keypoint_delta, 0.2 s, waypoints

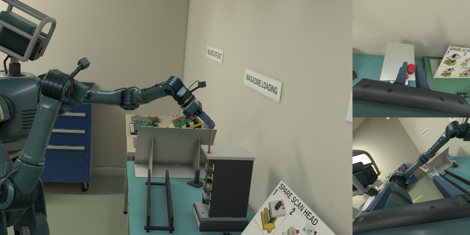R -294 211 1218, 1 12 99, 91 42 -6, 110. L 164 369 1480, 76 64 -3, -4 0 -100, 21. Base. Camera 798, 2 23 97, 100 -8 0

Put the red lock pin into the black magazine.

R500500500 L500538499504498514502498491 B500500500
